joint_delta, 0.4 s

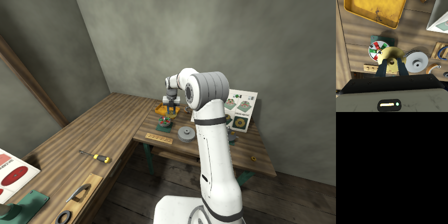R joints -17 32 85 0 63 17, 627 173 155, 0 0 -100, 0 -100 0, 29. Torso joints 380. Base. Camera 9 156 662, 77 5 -63, 7 -100 0

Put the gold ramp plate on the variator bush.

R461536458498507534471 B500500500
